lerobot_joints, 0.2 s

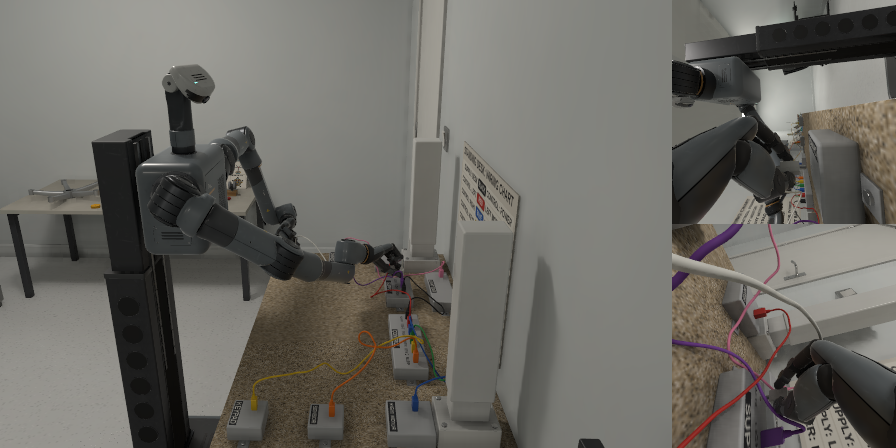R joints 59 4 -86 53 -28 -32 68, 657 208 74, 72 -2 -70, 40 83 39, 3, tips 14 32 124, 24 57 126, 6 45 63, -14 43 56. L joints 16 98 -91 89 11 88 -40, 296 392 75, 61 -65 -45, 55 76 -35, 2, tips 16 -33 123, 24 -58 125, 6 -45 63, -14 -43 56. Torso joints 649. Base. Camera 497 -1399 808, -3 94 -34, 100 3 0
{"right_j1.pos": 58.8, "right_j2.pos": 4.4, "right_j3.pos": -85.6, "right_j4.pos": 52.5, "right_j5.pos": -28.3, "right_j6.pos": -31.9, "right_j7.pos": 67.9, "right_grip.pos": 3, "right_thumb_x.pos": 13.7, "right_thumb_y.pos": 31.7, "right_thumb_z.pos": 123.8, "right_index_x.pos": 24.4, "right_index_y.pos": 56.9, "right_index_z.pos": 125.5, "right_middle_x.pos": 5.6, "right_middle_y.pos": 45.0, "right_middle_z.pos": 63.1, "right_ring_x.pos": -13.6, "right_ring_y.pos": 42.8, "right_ring_z.pos": 56.3, "left_j1.pos": 16.3, "left_j2.pos": 97.6, "left_j3.pos": -91.1, "left_j4.pos": 88.8, "left_j5.pos": 11.0, "left_j6.pos": 87.6, "left_j7.pos": -40.2, "left_grip.pos": 2, "left_thumb_x.pos": 16.1, "left_thumb_y.pos": -32.9, "left_thumb_z.pos": 122.7, "left_index_x.pos": 24.5, "left_index_y.pos": -57.9, "left_index_z.pos": 124.9, "left_middle_x.pos": 5.6, "left_middle_y.pos": -45.3, "left_middle_z.pos": 63.0, "left_ring_x.pos": -13.6, "left_ring_y.pos": -42.8, "left_ring_z.pos": 56.4, "t1.pos": 649.1, "forward.pos": 0.0, "left.pos": 0.0, "turn_left.pos": 0.0}

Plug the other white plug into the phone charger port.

{"right_j1.pos": 57.7, "right_j2.pos": 4.0, "right_j3.pos": -85.2, "right_j4.pos": 51.3, "right_j5.pos": -32.9, "right_j6.pos": -31.4, "right_j7.pos": 71.4, "right_grip.pos": 0, "right_thumb_x.pos": 17.7, "right_thumb_y.pos": 42.7, "right_thumb_z.pos": 121.3, "right_index_x.pos": 23.3, "right_index_y.pos": 45.5, "right_index_z.pos": 121.4, "right_middle_x.pos": 5.6, "right_middle_y.pos": 45.1, "right_middle_z.pos": 63.1, "right_ring_x.pos": -13.4, "right_ring_y.pos": 42.3, "right_ring_z.pos": 56.3, "left_j1.pos": 16.3, "left_j2.pos": 96.3, "left_j3.pos": -91.2, "left_j4.pos": 87.4, "left_j5.pos": 11.1, "left_j6.pos": 88.4, "left_j7.pos": -39.4, "left_grip.pos": 0, "left_thumb_x.pos": 20.9, "left_thumb_y.pos": -51.6, "left_thumb_z.pos": 115.9, "left_index_x.pos": 23.4, "left_index_y.pos": -39.5, "left_index_z.pos": 116.9, "left_middle_x.pos": 5.6, "left_middle_y.pos": -45.3, "left_middle_z.pos": 62.9, "left_ring_x.pos": -13.5, "left_ring_y.pos": -42.8, "left_ring_z.pos": 56.4, "t1.pos": 649.2, "forward.pos": 0.0, "left.pos": 0.0, "turn_left.pos": 0.0}
